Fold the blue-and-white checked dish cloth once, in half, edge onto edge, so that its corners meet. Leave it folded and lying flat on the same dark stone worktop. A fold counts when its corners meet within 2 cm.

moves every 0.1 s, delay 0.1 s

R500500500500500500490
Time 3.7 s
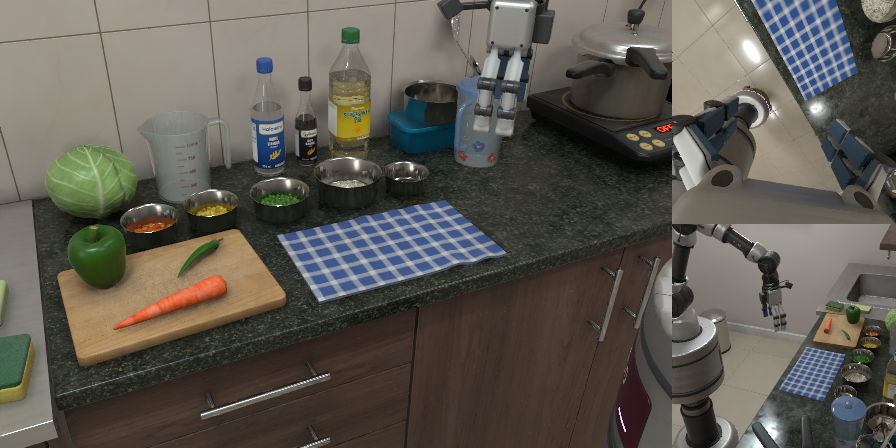C531 R558582460500600500536500593120e599479401

R501502506500503500500
R502506516500507500480
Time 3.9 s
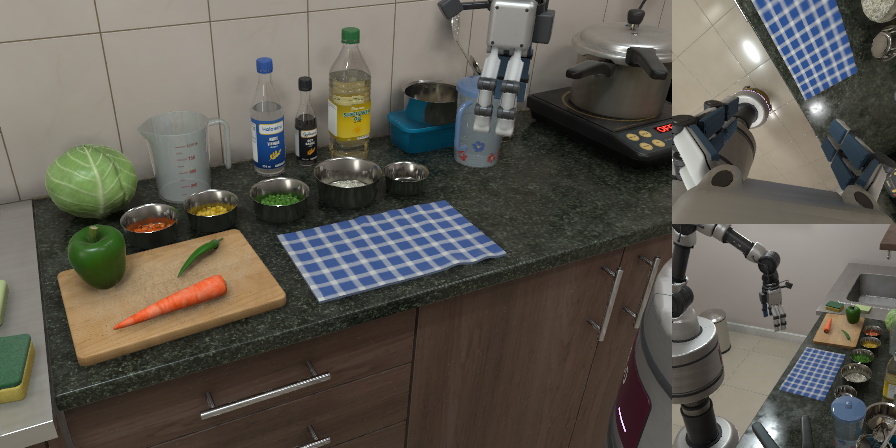C531 R558583460500600500537500593116e599479401

R504512528500511500500
R505518537500513500481
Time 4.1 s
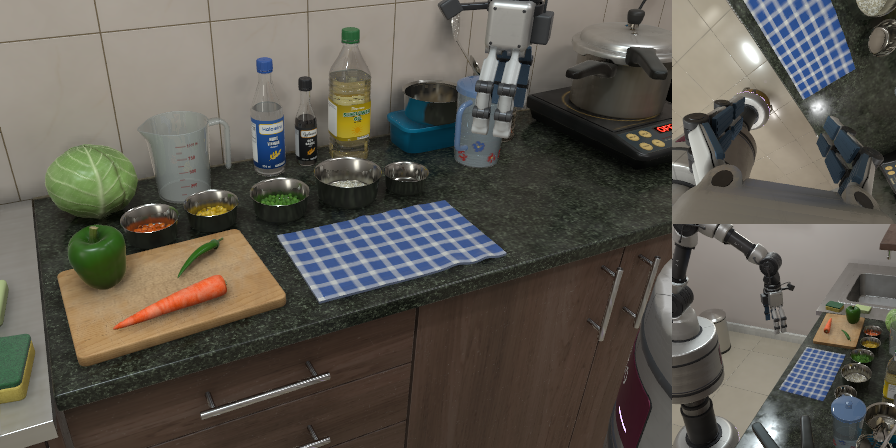C531 R559584463500600500541500591104e599480403

R507525543500514500500
R507532545500515500485
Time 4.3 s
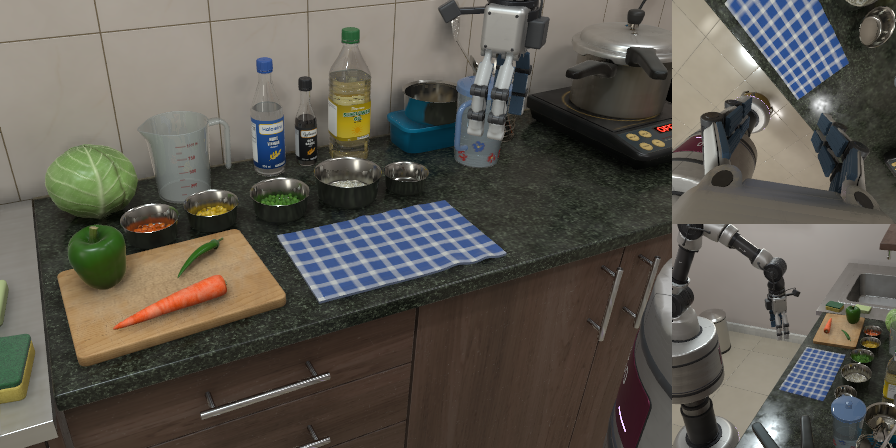C531 R560588471500600500549500587090e597482408

R507539544501516500500
R506544540501517500482
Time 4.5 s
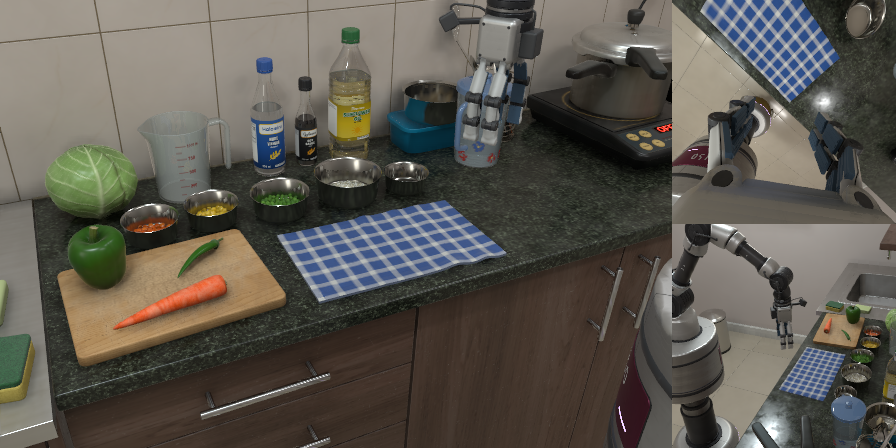C531 R562597482500600499561501580080e594490420

R505548535501517500500
R504551530501517500485
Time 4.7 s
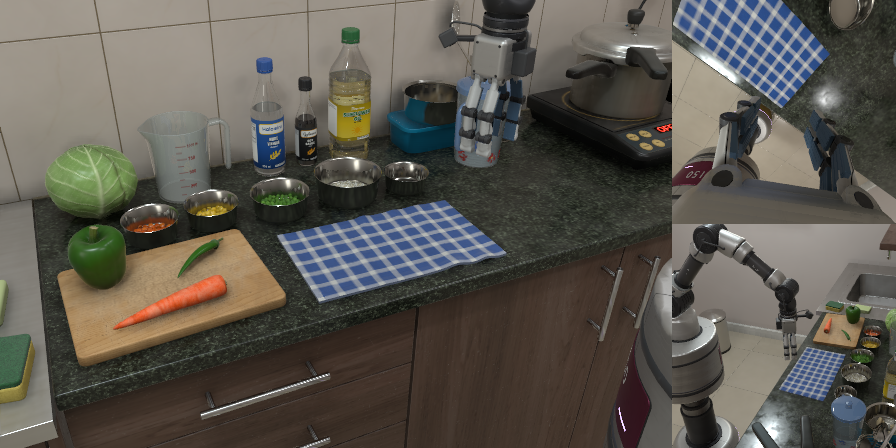C531 R563606489500600499569501572069e592496428

R504553525501517500500
R503552520501517500483
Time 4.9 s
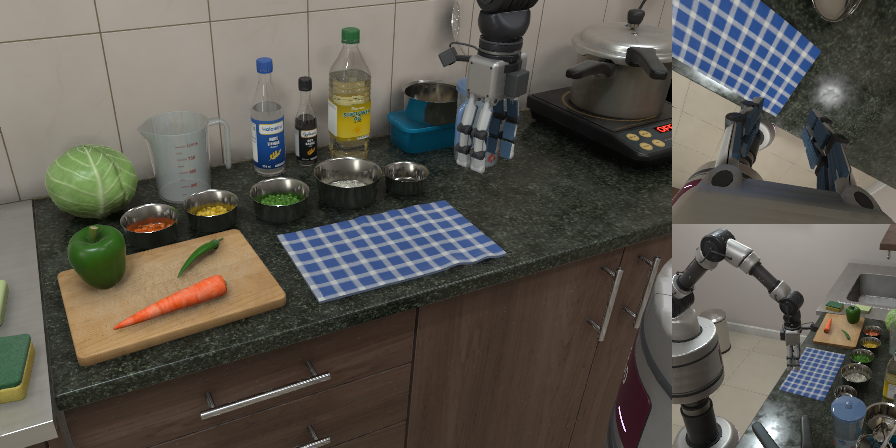C531 R564614493500600499575500566062e591499432

R502548514501516500500
R501543510501515500486
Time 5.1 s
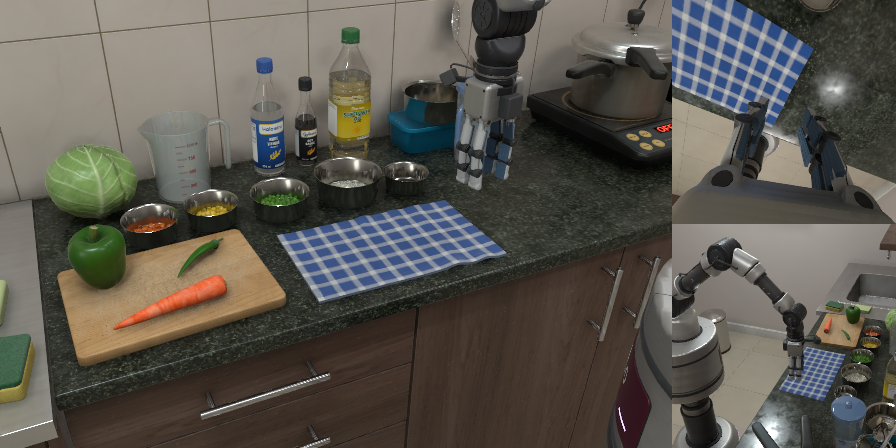C531 R564624497500600499583500556049e590506438

R501535506501514500500
R501527504501513500500
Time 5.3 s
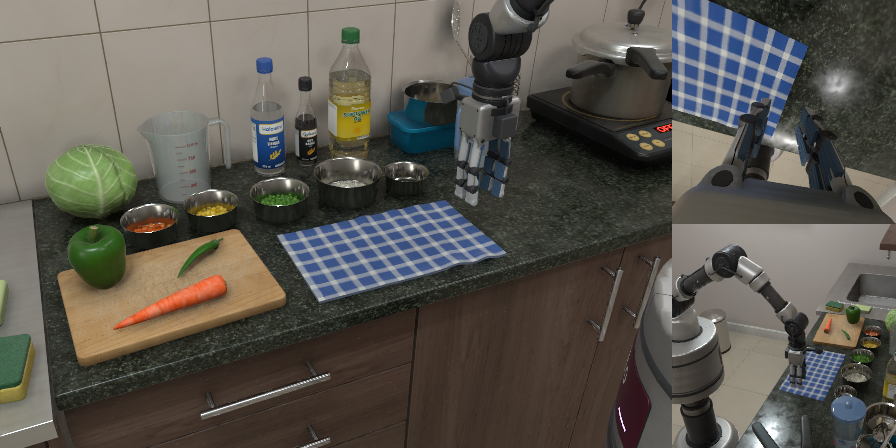C531 R565632499500600499588500548042e589512442

R500519502501509500500
R500511502
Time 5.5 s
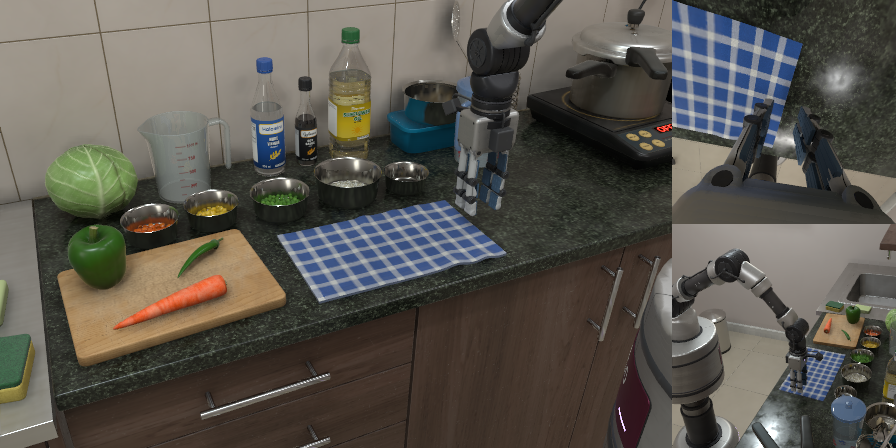C531 R565638500500600500592500539038e588517445

R500505501
hold
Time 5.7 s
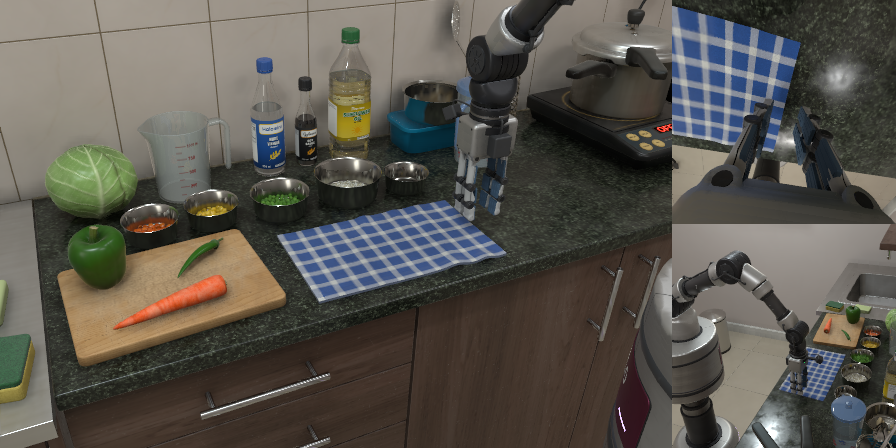C531 R565639500500600500592500538038e588518445

hold
hold
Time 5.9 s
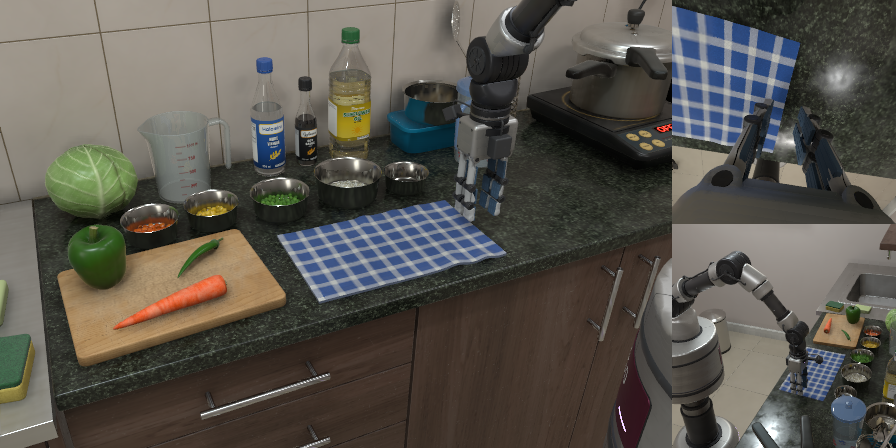C531 R565639500500600500592500539038e588518445

R499509500
R498517500
R498521499
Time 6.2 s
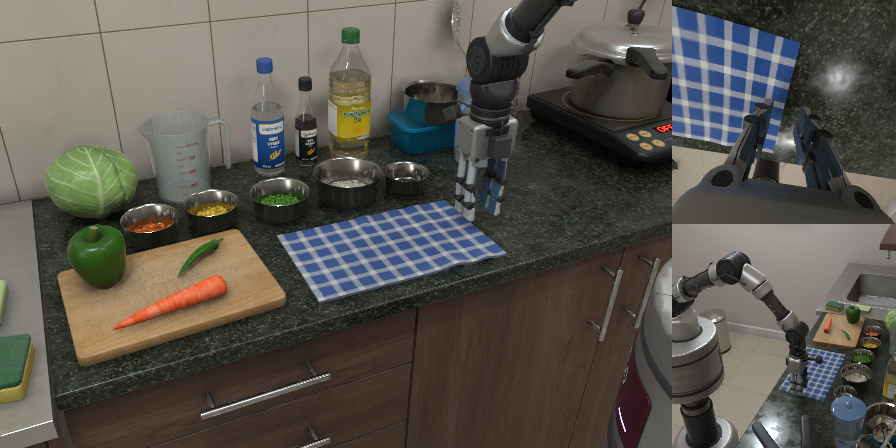C531 R565641500500600500592500539038e587520446

R498516500
R500512499
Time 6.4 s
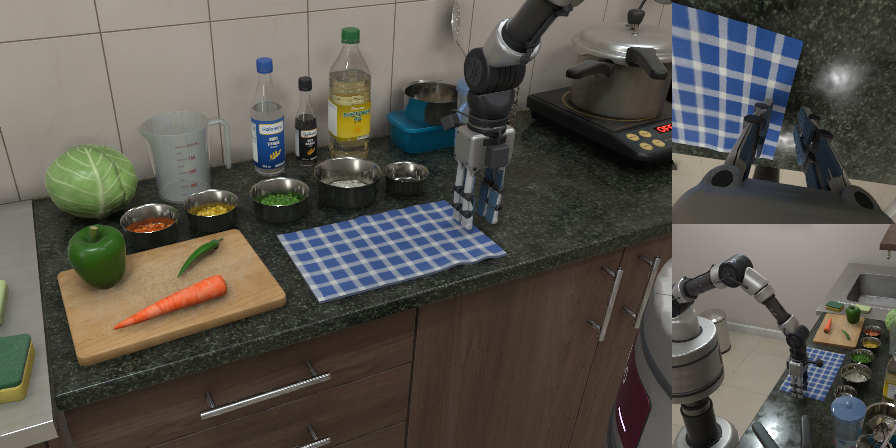C531 R564644500500600500592500539038e587521447

R500508500
R498506499
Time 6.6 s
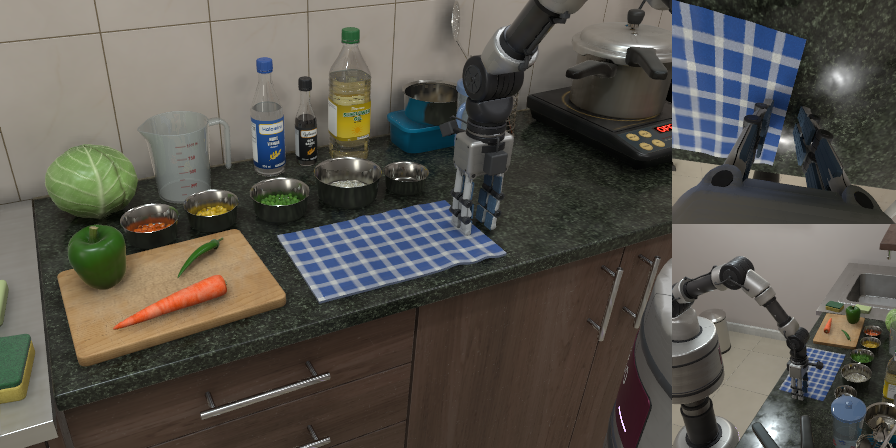C531 R564647500500600500592500539038e586523448

R496506498500500500490
R494506498
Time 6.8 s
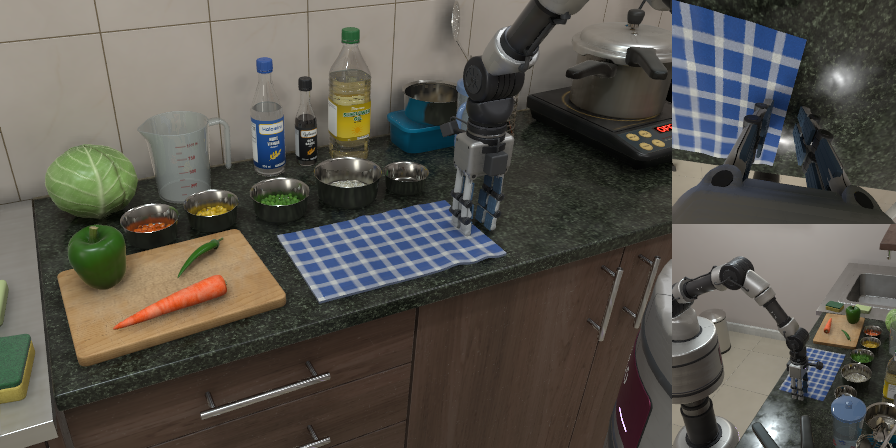C531 R564647500500600500592500539038e586523448

R495506498500500500482
R495506498
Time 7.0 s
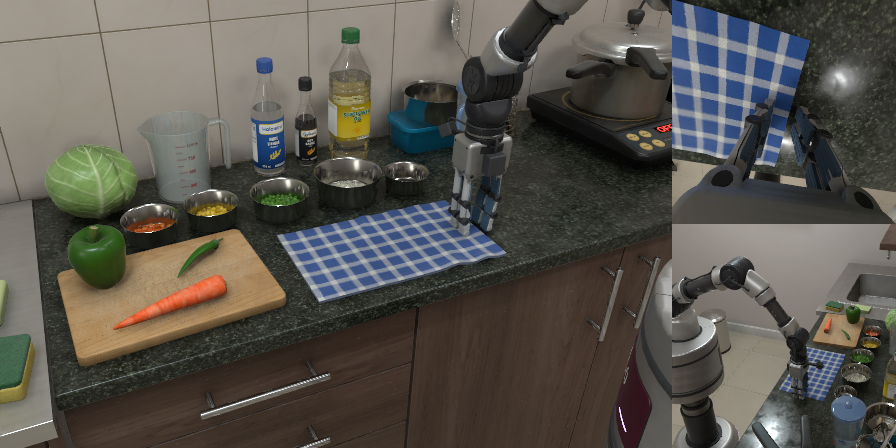C531 R562647499499600500592501539029e586523448

R496507498500500499486
R496507498
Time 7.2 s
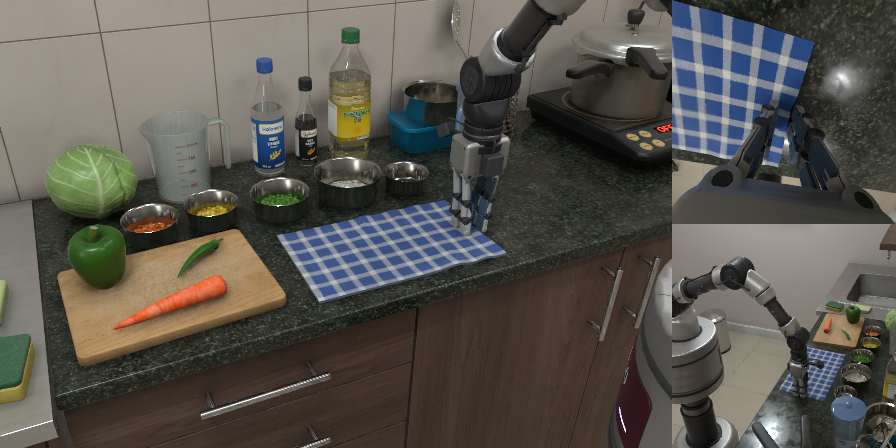C531 R562647499499600500592501539019e585523447

R496507498500500499492
R498507499500500499494
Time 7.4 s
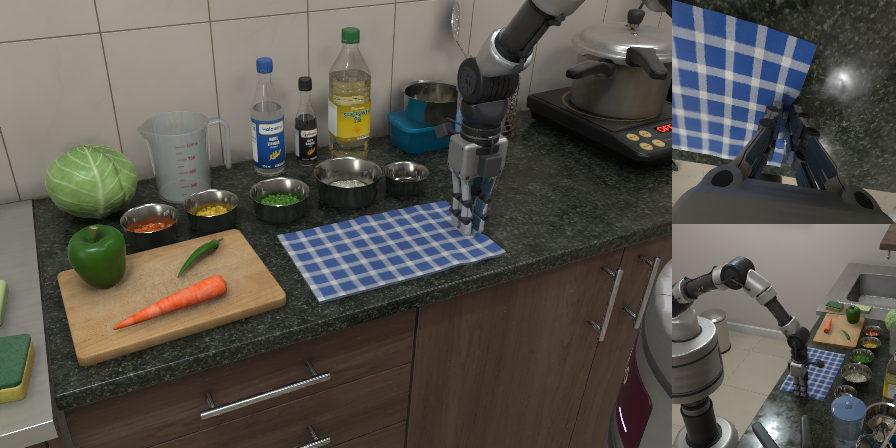C531 R561647499499600500592501539012e585523447

R499507499
hold
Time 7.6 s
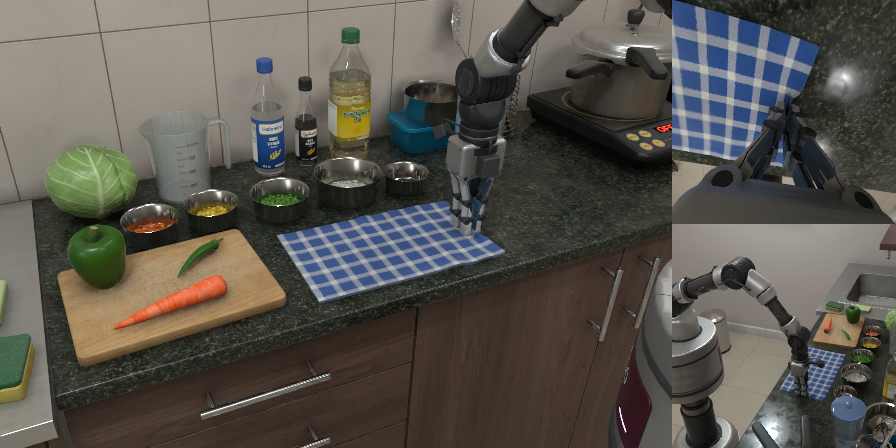C531 R560647498500600500592500539005e584524447

hold
hold
hold
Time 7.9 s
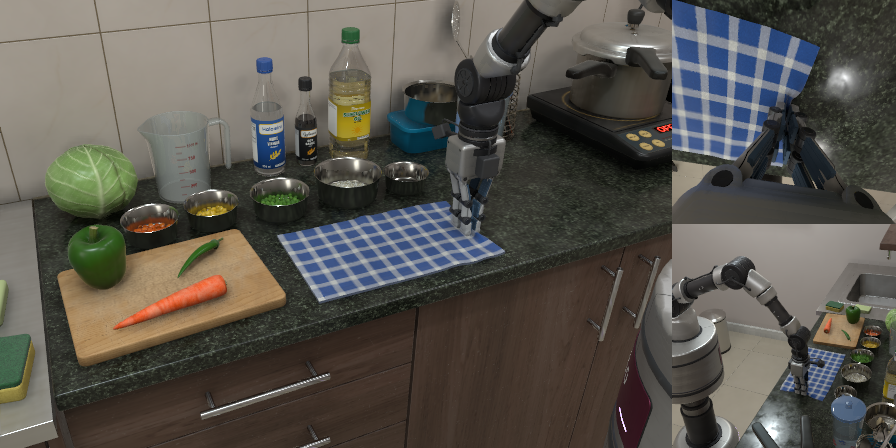C531 R560647498500600500592500539005e584523447

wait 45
R495499498
R490490495
R480480491500500500490
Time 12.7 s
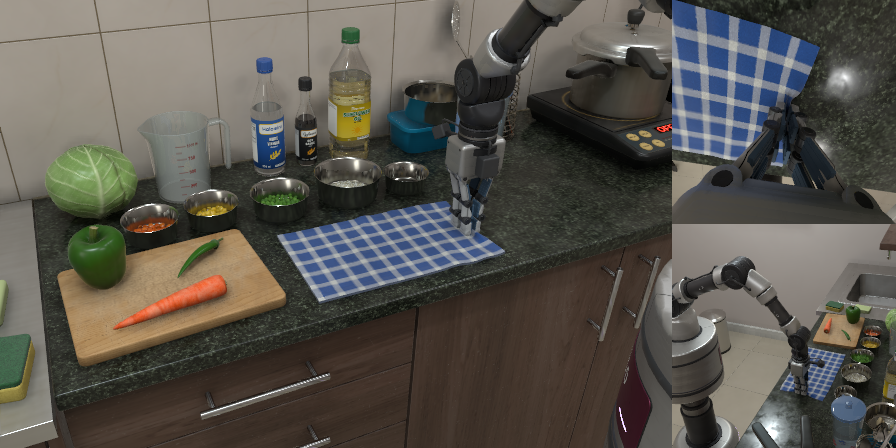C531 R559647498500600500592500539005e583522446

R474472488
R468473486
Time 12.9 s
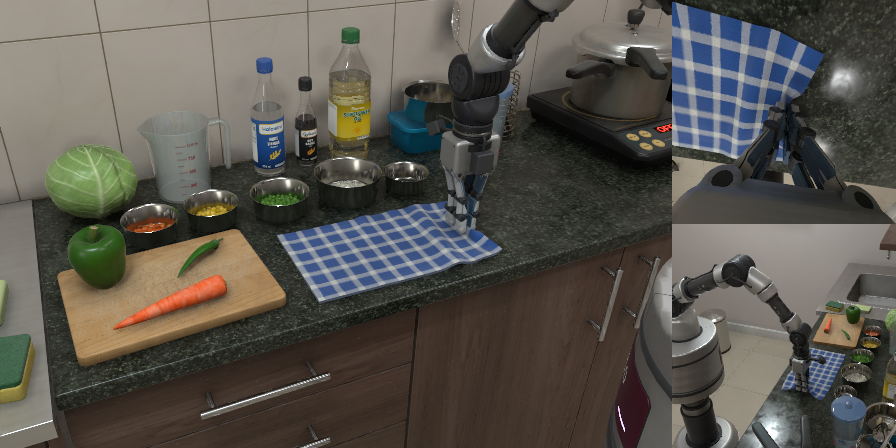C531 R557644497500600500592500539005e582521445

R464477484
R461483483
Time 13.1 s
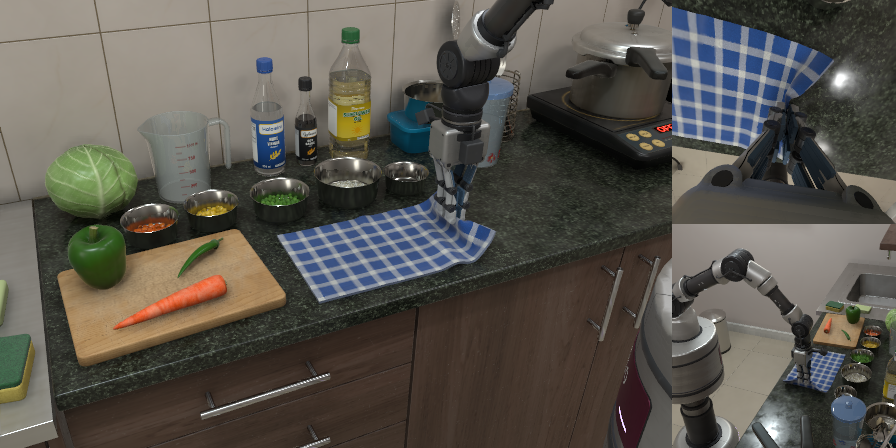C531 R550638494500600501592500539004e580518441

R460486483
R459490483
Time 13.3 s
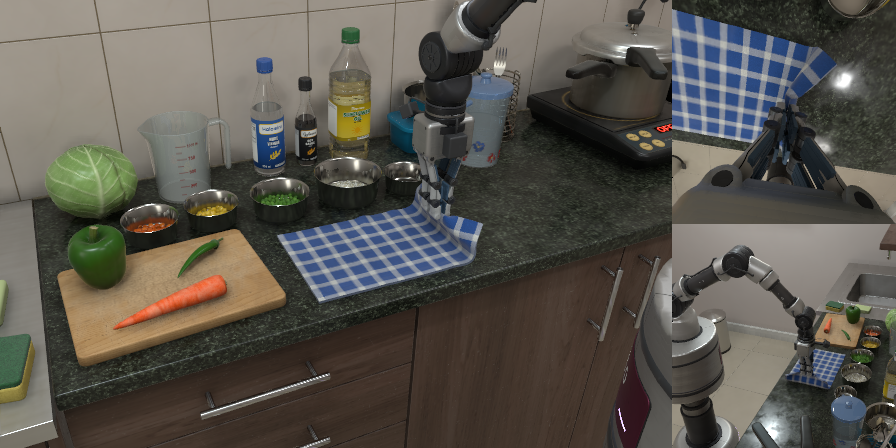C531 R543634491500600500592500539004e577516438

R459494483
R459497482
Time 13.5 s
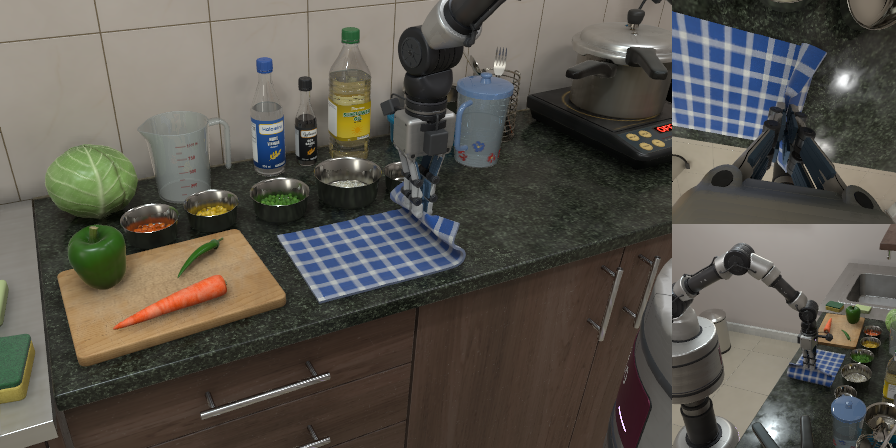C531 R535632487500600500592500539004e573516436

R458500482
R459504482
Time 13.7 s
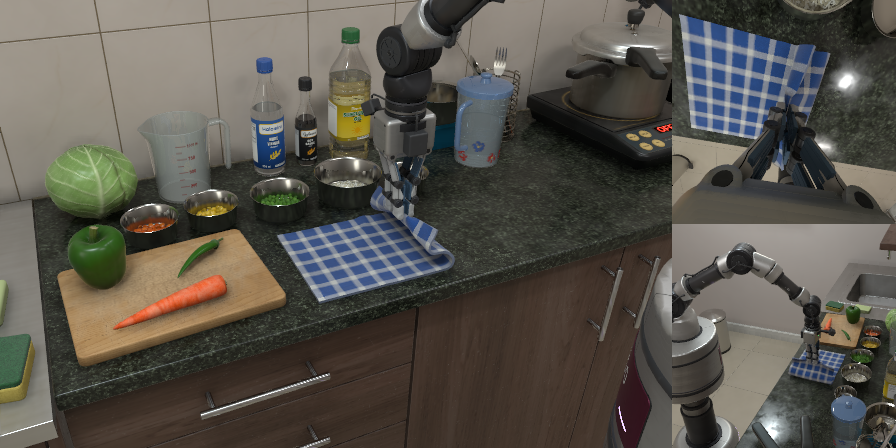C531 R524631483500600500592500539004e566519432

R459509482
R461513483
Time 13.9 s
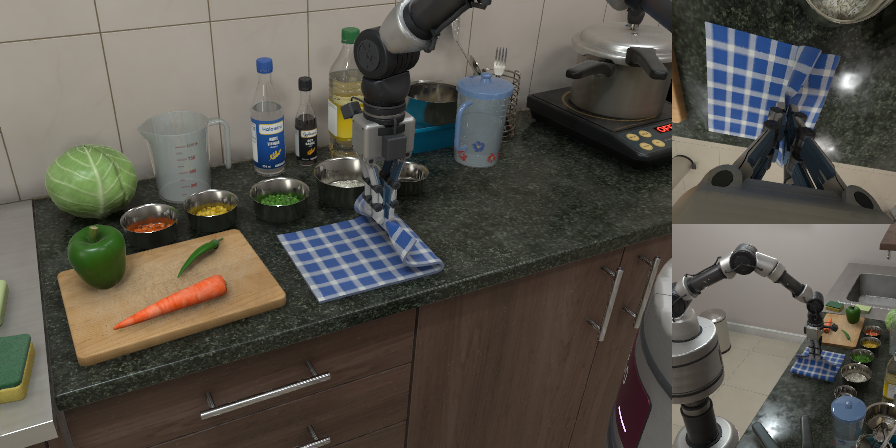C531 R518631481500600500592500539004e564520432

R461517483
R463520484
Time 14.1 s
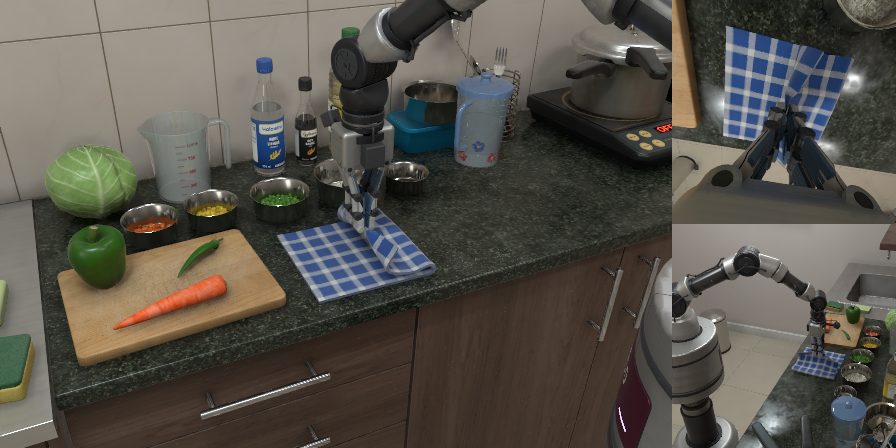C531 R508635476500600500592500539004e557527429

R466521485
R471518487
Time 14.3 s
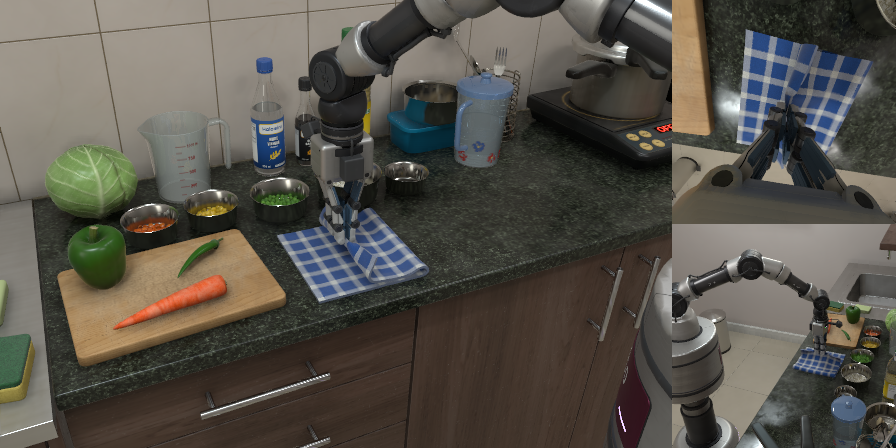C531 R501639473500600500592500539004e553533428

R475515489
R481511492
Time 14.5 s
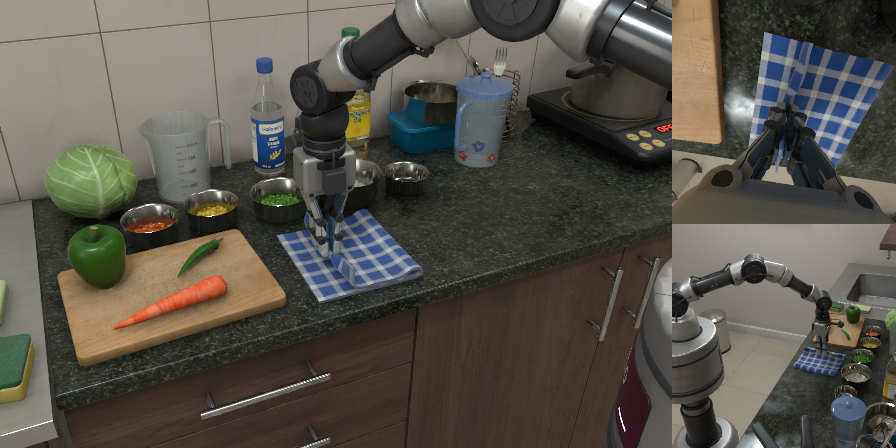C531 R497641471500600500592500539004e552535427

R487508495
R493503497
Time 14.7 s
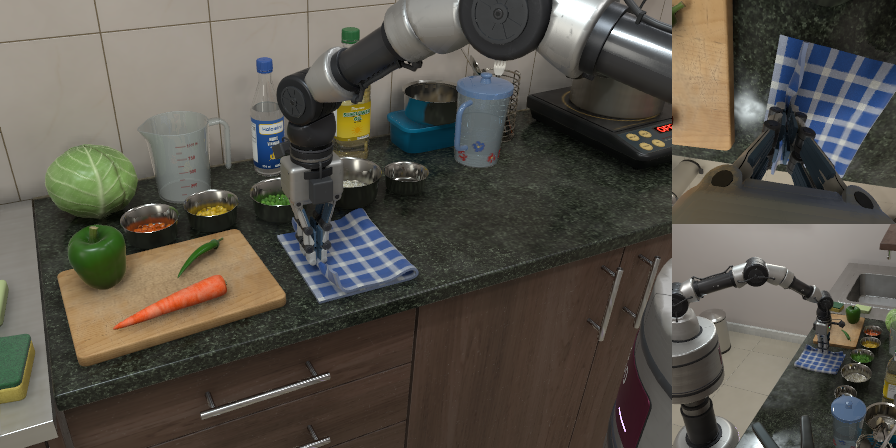C531 R492644470500600500592500539004e549539426

R497501499
hold
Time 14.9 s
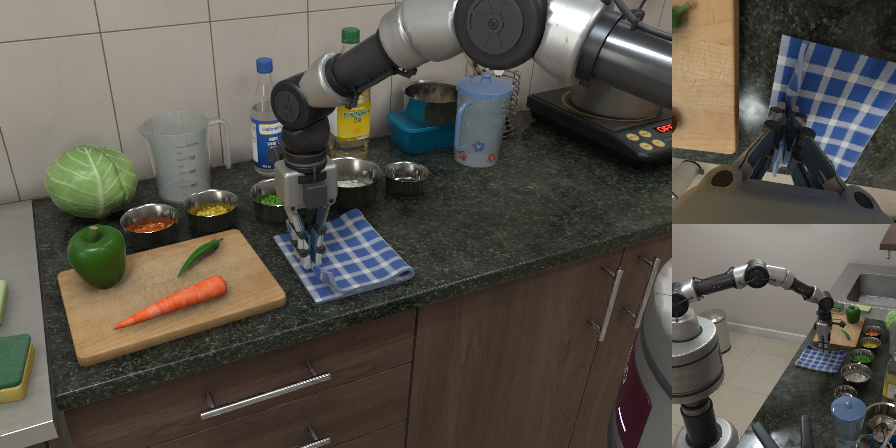C531 R491645469500600500592500539004e549541426

hold
hold
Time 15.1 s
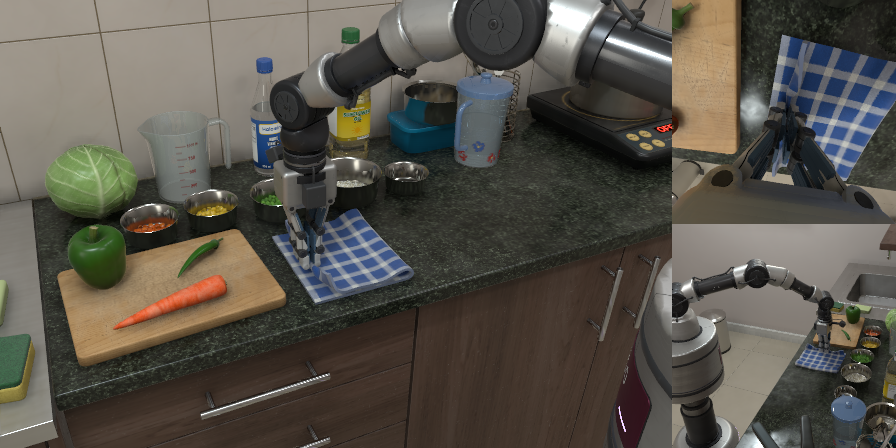C531 R491645469500600500592500539004e549541426

R500500500500500500510
hold
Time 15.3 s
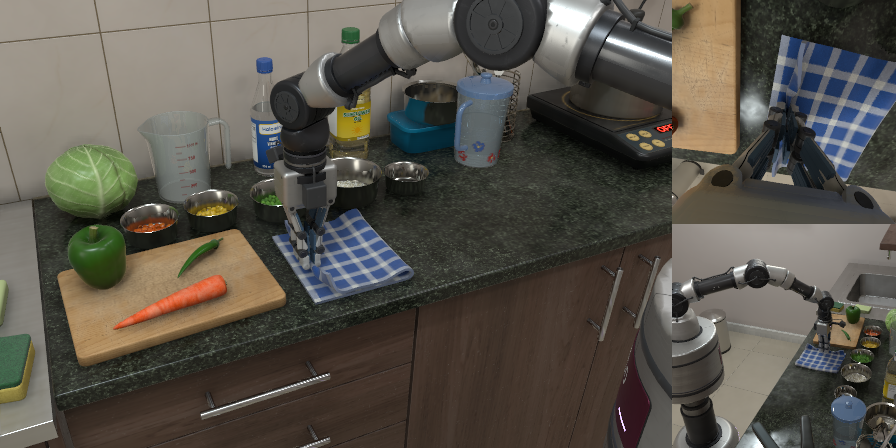C531 R491645469500600500592500539005e549541426

hold
hold
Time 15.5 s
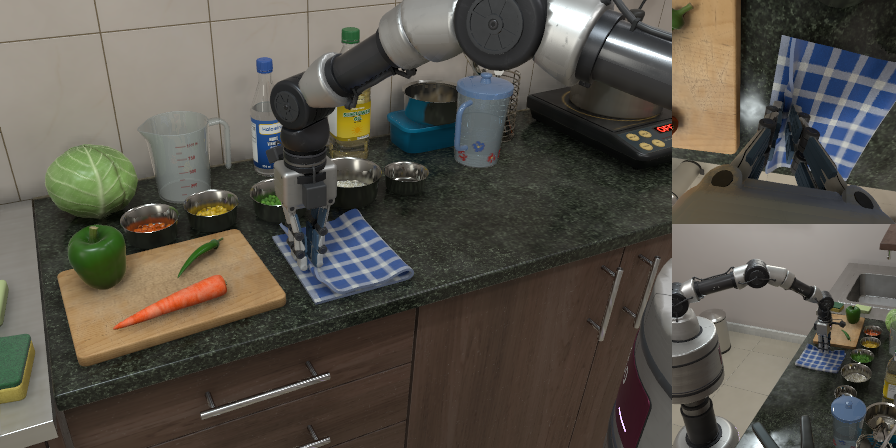C531 R491645469500600500592500539014e549541426

R501500500500500500506
R499499499
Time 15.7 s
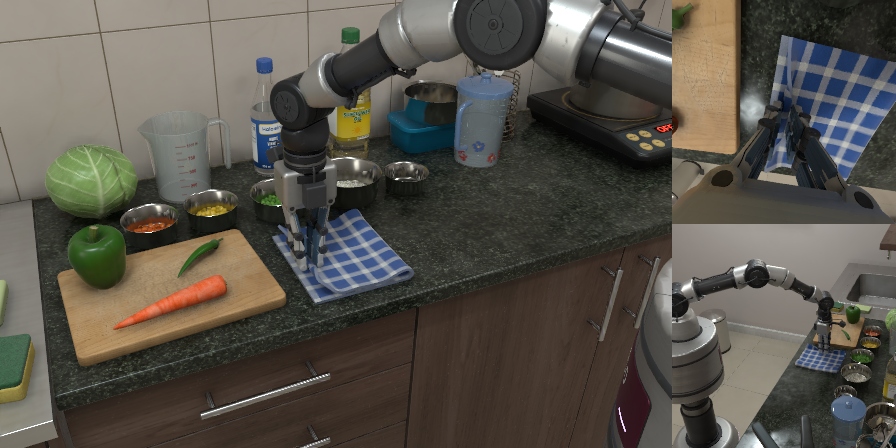C531 R491645469500600500592500539015e549541426

R496497498500500500509
R493495498
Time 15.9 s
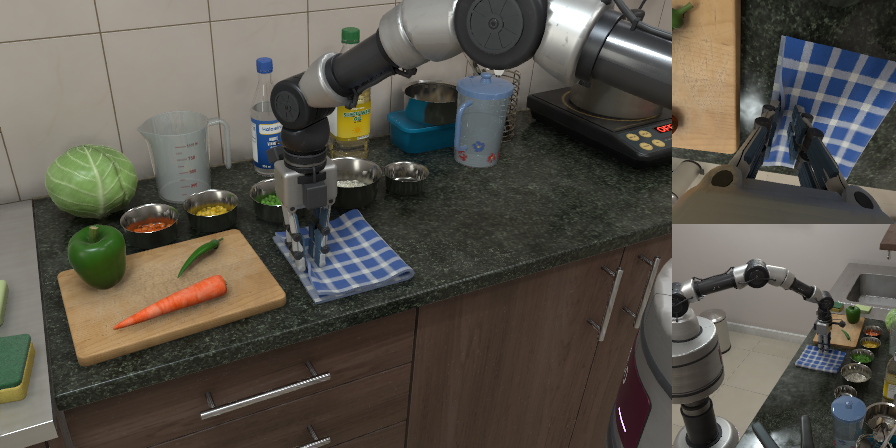C531 R490644469500600500592500539023e548541426

R494495498
R496492498
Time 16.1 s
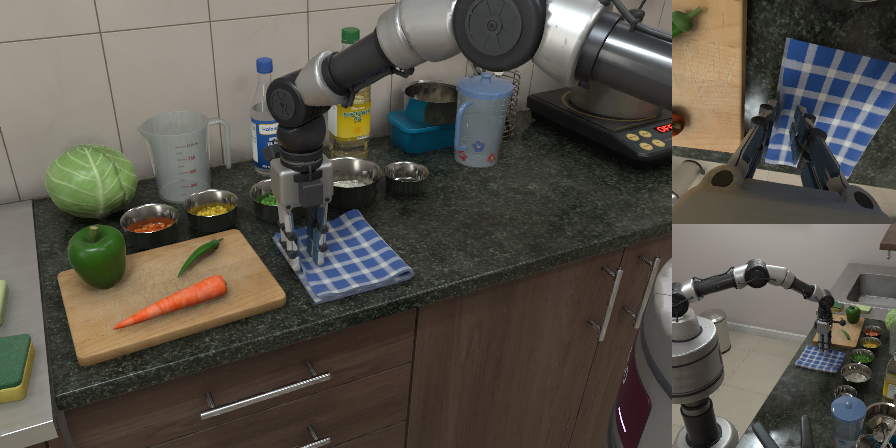C531 R489643468500600500592500539026e548541425

R498487496500500500510
R501477494
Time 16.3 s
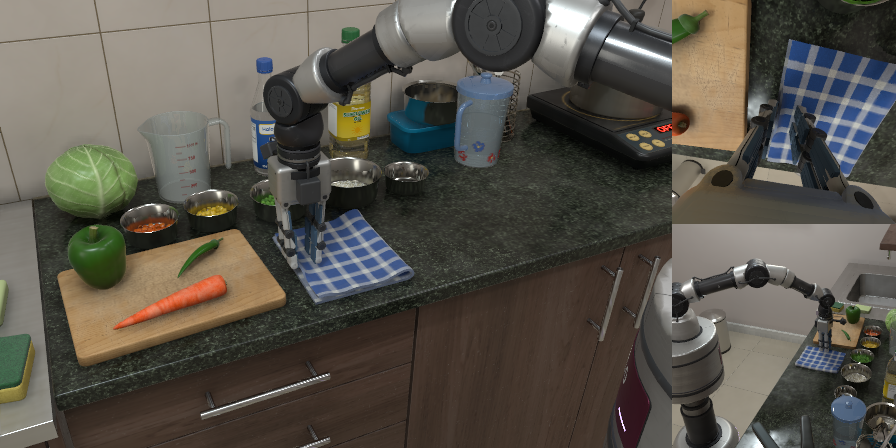C531 R488642468500600500592500539027e548541425

R504468491500500500531
R512460487
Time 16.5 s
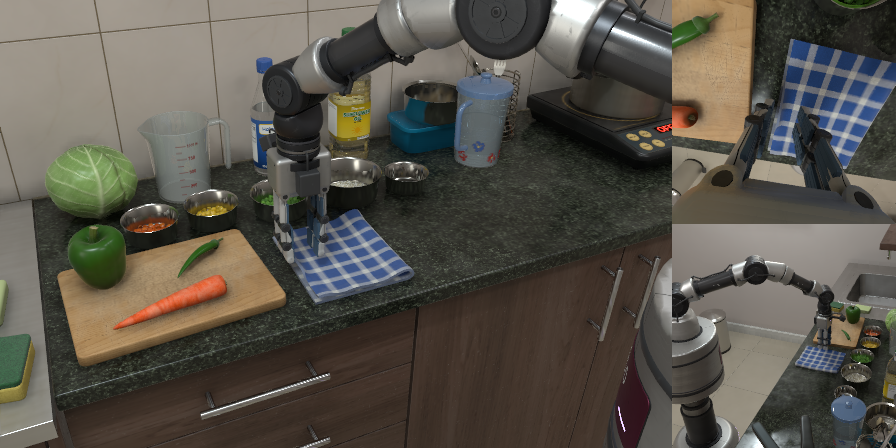C531 R489637467500600500592500539038e548538424

R521456482500500500540
R530459479500500499540
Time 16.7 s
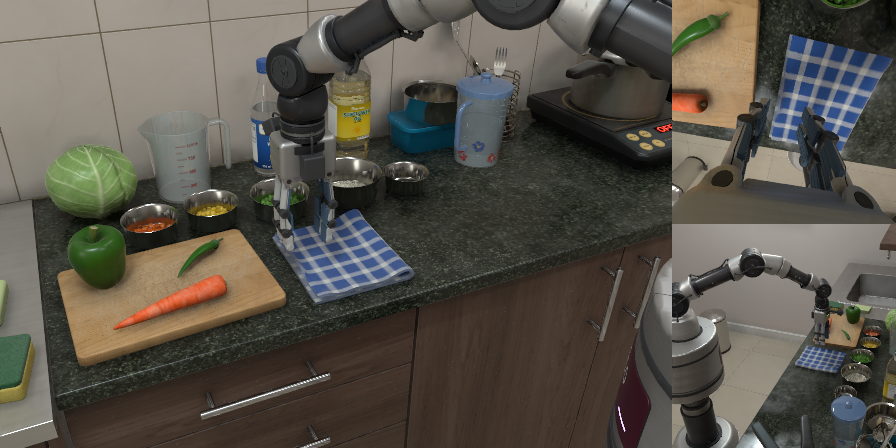C531 R492627463499600501592500539057e552524421

R535466478499500499540
R535476480499500499540
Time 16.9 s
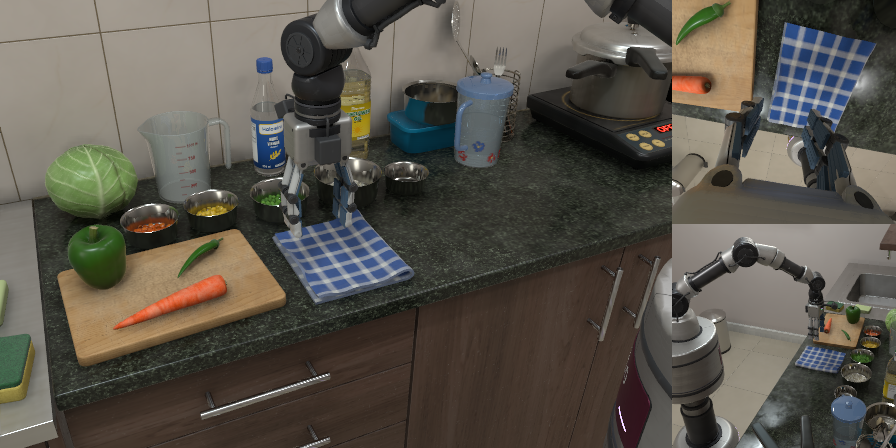C531 R499620458500600501592500539074e557513417

R533483483499500500540
R527489487500500499537
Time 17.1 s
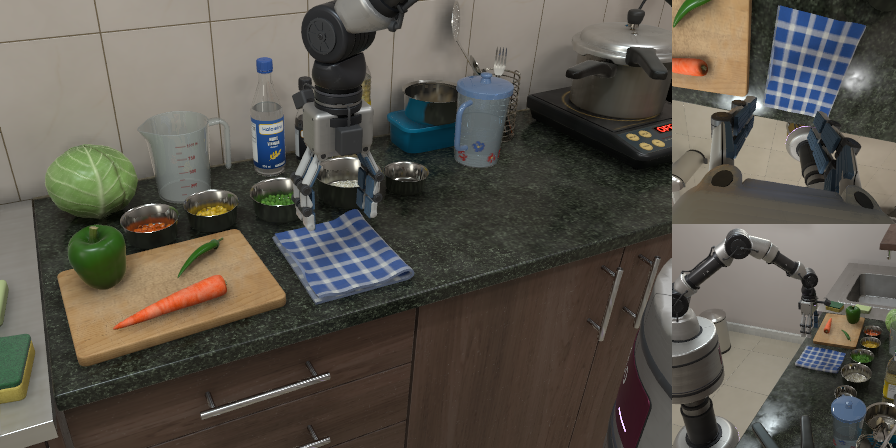C531 R504617456499600500592500539088e559509416

R521493490
R513496493
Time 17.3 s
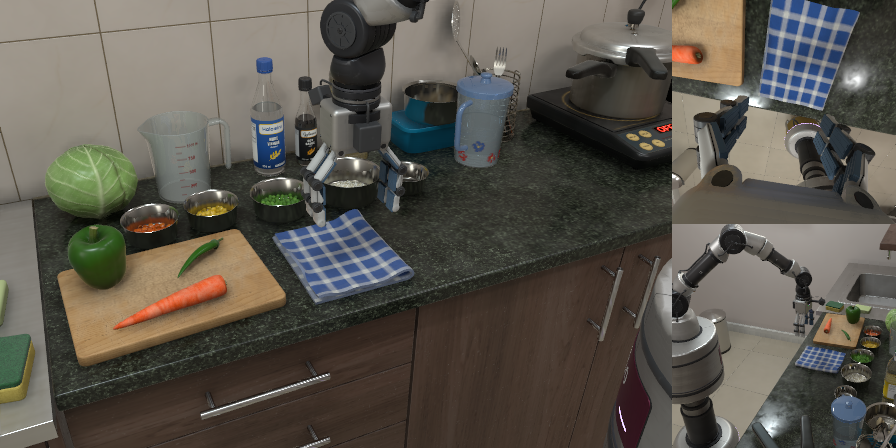C531 R509614453499600501592500539105e563504414

R506499497
hold
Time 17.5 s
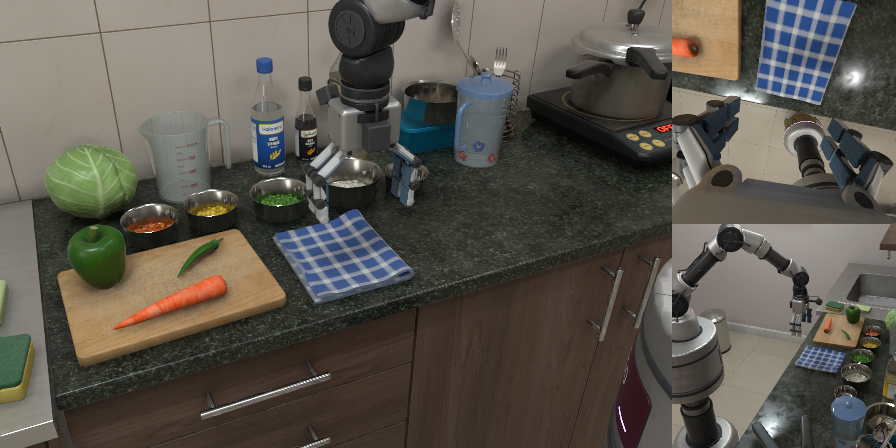C531 R512614452500600501592500539120e565501412

hold
hold
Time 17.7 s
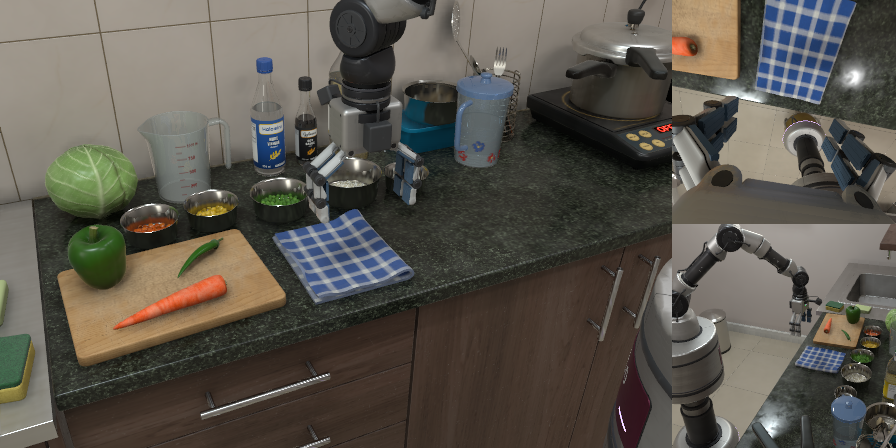C531 R512614452500600500592500539120e565501412

hold
hold
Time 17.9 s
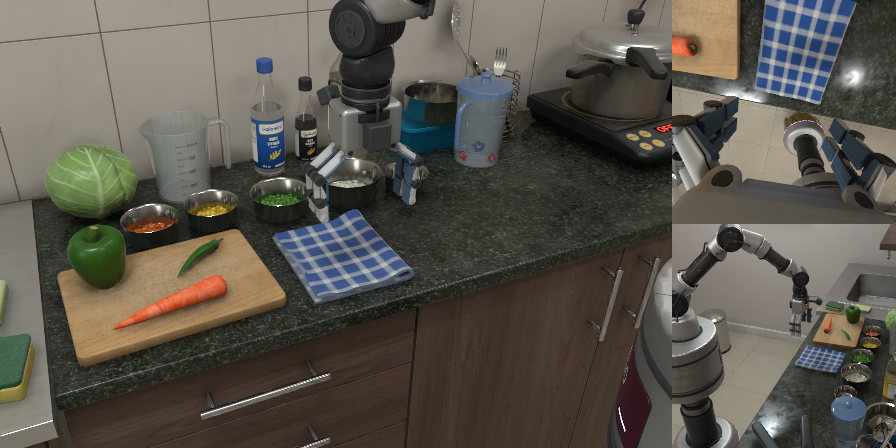C531 R512614452500600500592500539120e565501413

R500500500
hold
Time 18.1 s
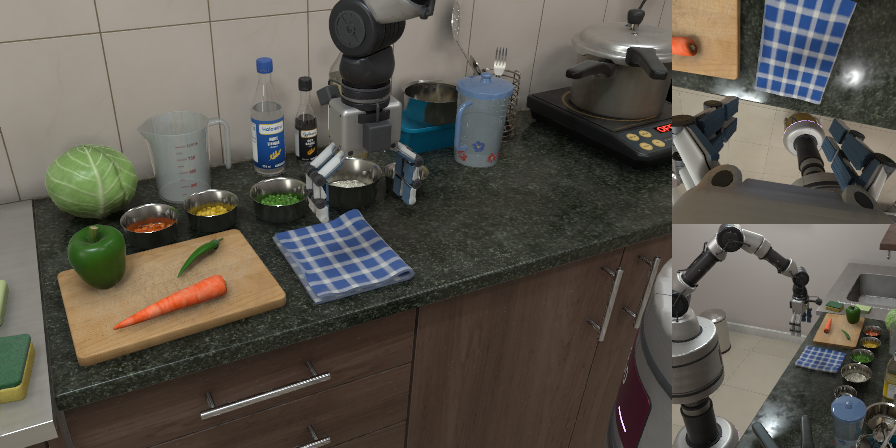C531 R512614452500600500592500539120e565501413

hold
hold
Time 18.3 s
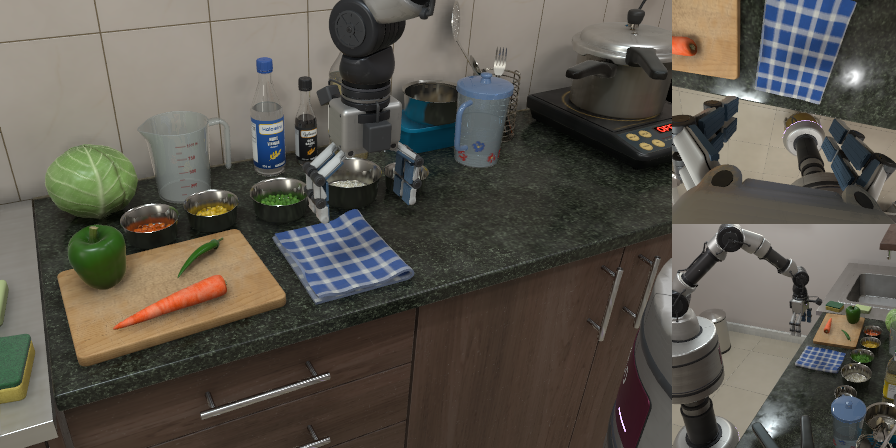C531 R512614452500600500592500539120e565501413

hold
hold
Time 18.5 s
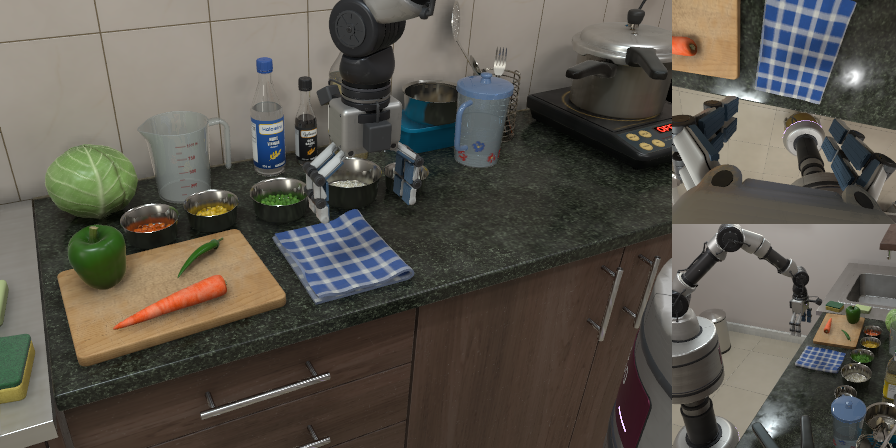C531 R512614452500600500592500539120e565501413

done
